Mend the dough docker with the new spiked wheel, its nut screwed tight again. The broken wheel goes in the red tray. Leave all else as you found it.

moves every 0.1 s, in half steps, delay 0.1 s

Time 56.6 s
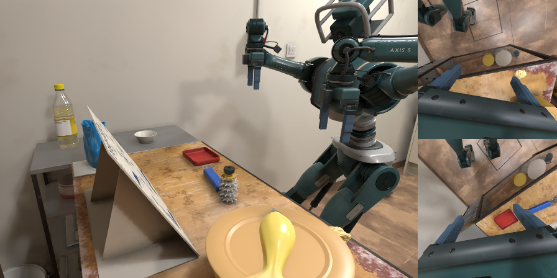C519 R542536517500600500505500400110e556510586 L583556423500600500505500400110e654503400

hold
B502500503
B507501513
B514502526
B521502539
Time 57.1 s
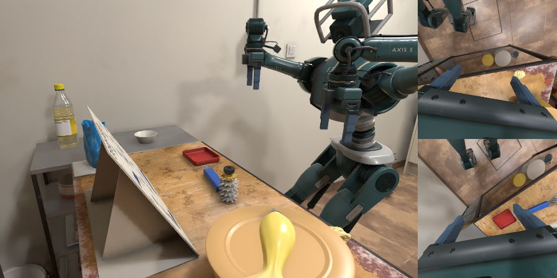C519 R540536514500600500509500400110e551510582 L584556421500600500508500400110e656503400

B527503550
B532504560
B536506568
B539506574
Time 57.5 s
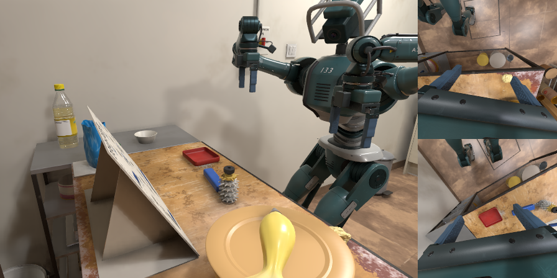C519 R531536493500600500525500403110e531510563 L590556409500600500525500403110e665503401

B541507578
B543507581
B542507580
B540506577
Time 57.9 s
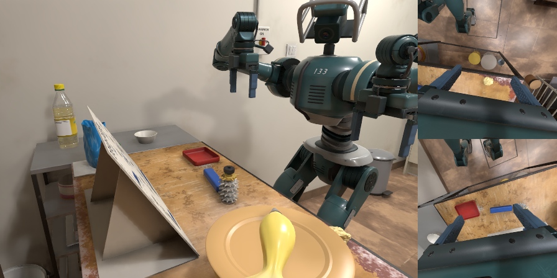C519 R526536467500600500544500410110e514509540 L600556397500600500544500410110e674503403

B538506572
B534505564
B529504555
B523503544
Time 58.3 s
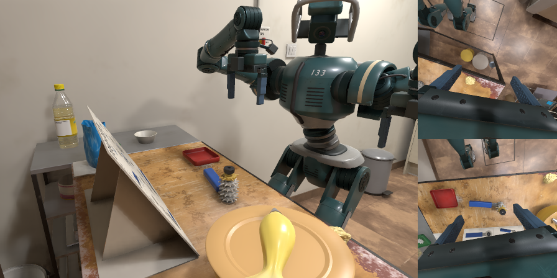C519 R525537438500600500562500422110e497509502 L613556385500600500562500422110e685503409

B517502532
B510501520
hold
hold
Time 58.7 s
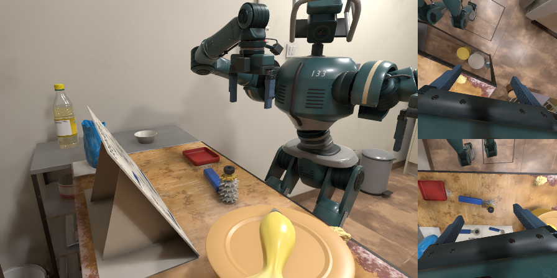C519 R527536430500600500567500426110e494509491 L618556383500600500567500426110e688503411

hold
hold
hold
hold
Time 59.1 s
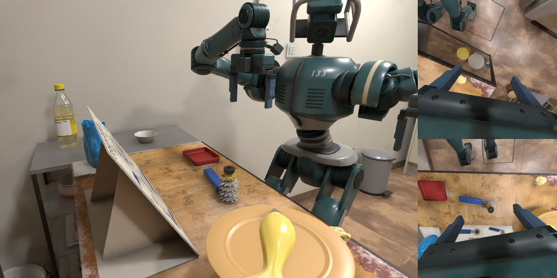C519 R527536430500600500567500426110e494509492 L618556383500600500567500426110e688503411

hold
Le502520492
Le505546481
Le504560475
Le501558474
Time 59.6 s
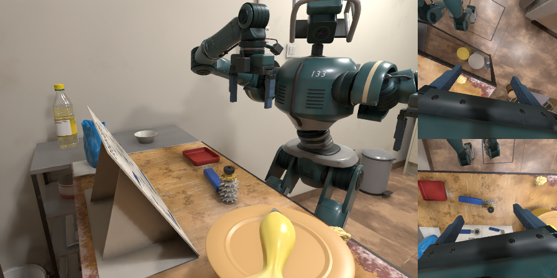C519 R527536430500600500567500426110e494510492 L618556383500600500567500426110e688507409

Le497552476
Le495546480
Le494540482
Le494534485
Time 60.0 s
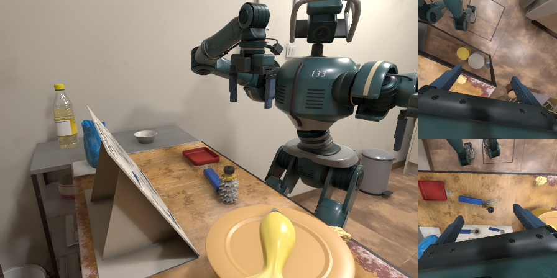C519 R527536430500600500567500426110e494510492 L618556383500600500567500426110e688520404

Le495528487
Le494526490
Le495520491
Le495520491
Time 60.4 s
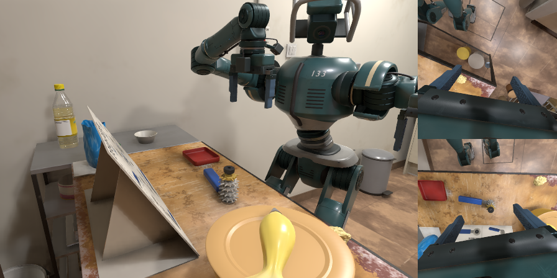C519 R527537430500600500567500426110e494510492 L618556383500600500567500426110e687526401

hold
Re499500498 Le496516493
hold
Le495514491
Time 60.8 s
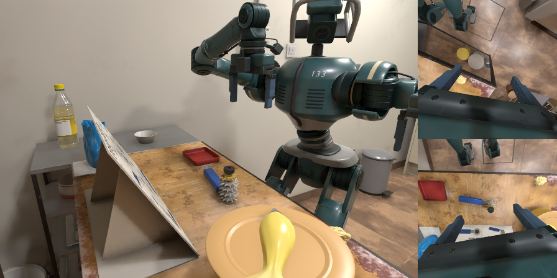C519 R527536430500600500567500426110e494510492 L618556383500600500567500426110e686528401

hold
Re498502501 Le494516494
hold
Re498500501 Le495514496
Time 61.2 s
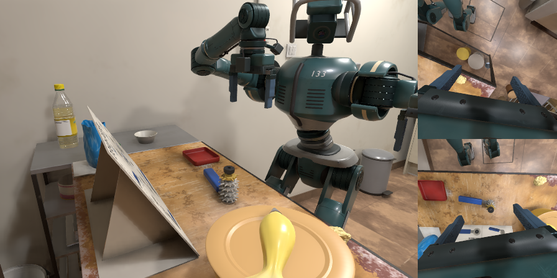C519 R527536430500600500567500426110e494510492 L618556383500600500567500426110e685531399

hold
Re500502500 Le495512496
R500500500500500500460 L500500500500500500460
R500502500500502500460e500492504 L497498499500502500460
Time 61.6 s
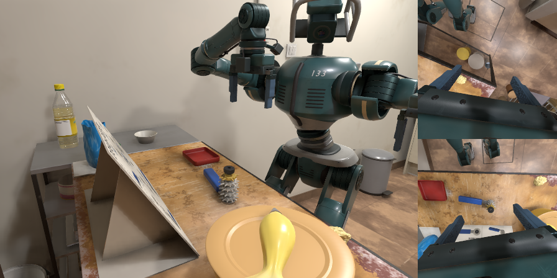C519 R527536430500600500567500426109e494510492 L618556383500600500567500426109e684533398

R498502501502504499460 L496500500500504500460
R498504504502506499460e496486509 L492500502500506500461
R498506504501506497500 L489500504500508500500e490496492
R497508506501508497500e495488512 L484500505500512500500
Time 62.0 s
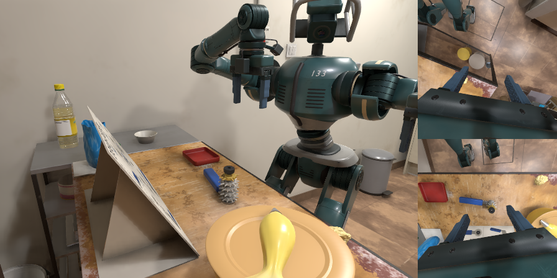C519 R527537431501600501565500424073e493508493 L616556384500600500564500423072e683532397

R494512506502512496500 L481500504500516500500
R495512508502516496500e493484516 L475498505500520500500
R494520510504518495500e492484518 L472502507500522500500
R492518510504520495500e492480521 L467500508500526500500
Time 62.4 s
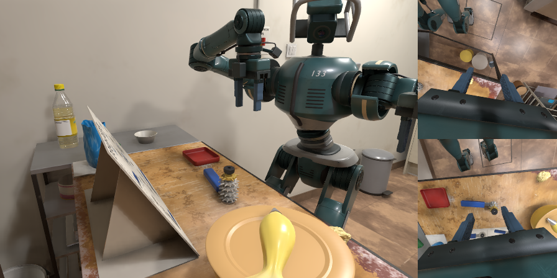C519 R525540432504600503556500417060e492506496 L611556385500600500553500415060e680530395

R490520511505522492500 L466498509500528500500
R488522512504526491500 L460498512500532500500
R489526513506528490500 L456500512500536500500
R488526514506530490500e483514522 L452500512500538500500
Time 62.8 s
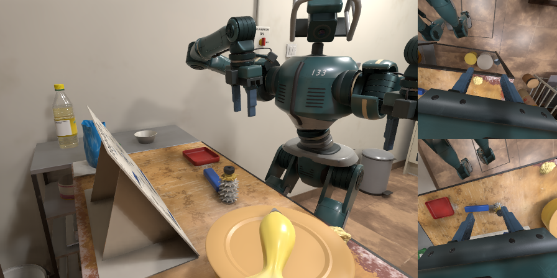C519 R524544434509599504543500410060e490506499 L604556387500600500536499407060e676527391

R488528514504530491500 L452500512501538502500e460474479
R486528515503532489500 L450500513501540502500
R488530514503532489500 L452498512500540500500
R487528513501530490500 L453500511500540500500
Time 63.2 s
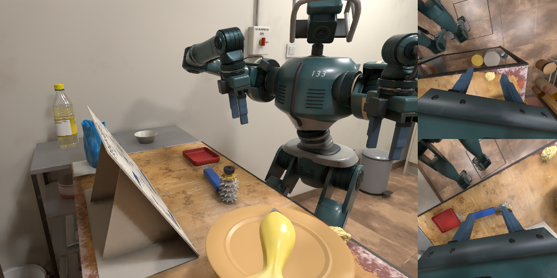C519 R521551438519598504519500402060e485511505 L593556390500600500504500400060e665521385

R489528513501530490500 L452498510500540500500
R489526513500530488500 L452496512500538500500
R488526512500532488500 L450498513500538500500
R486526511500532488500 L450500513501540502500
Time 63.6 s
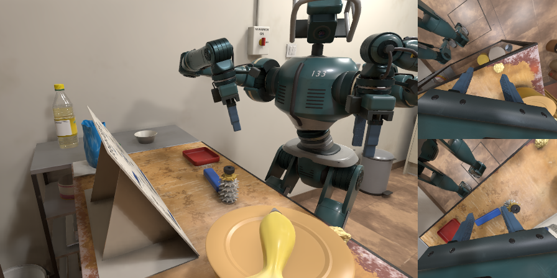C519 R518556441527596499497500400060e481515512 L583555392501600500476500403060e655517382

R487528510500532488500 L451498511499540503500
R488528512498530489500 L452498512498540501500
R487528513497530490500 L450498513500540500500
R486528511496532489500 L450498513500540500500
